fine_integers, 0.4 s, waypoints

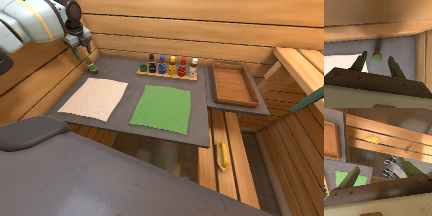R 400 -255 1022, 0 0 -100, -82 -57 0, 110. L 599 614 918, 5 33 -94, 99 -14 0, 60. Base. Head 20 54. Camera 206 25 1224, 55 20 -81, 34 -94 0
39988,-25479,102241,-27825,14530,-43,11000,59934,61352,91829,-21786,-19010,-3786,6024,0,0,0,3492,9508

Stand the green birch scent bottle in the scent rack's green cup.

39996,-25491,102240,-27824,14531,-44,11000,59990,61110,85538,-21806,-18974,-3803,6024,5,-3,0,3489,9508
